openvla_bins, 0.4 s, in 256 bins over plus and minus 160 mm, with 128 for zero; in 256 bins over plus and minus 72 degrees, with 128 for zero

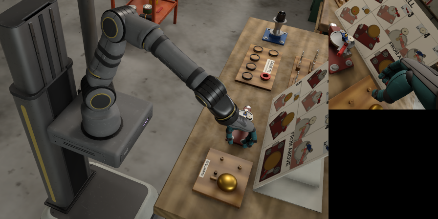R 211 92 991, -5 72 69, 100 9 -3, 27, tips 12 19 104, 18 59 105, 3 59 106. Base. Camera 855, 4 -72 -70

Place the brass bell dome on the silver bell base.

112 173 110 130 113 113 85 128 128 128 128 128 128 128 128 128 128 128 128
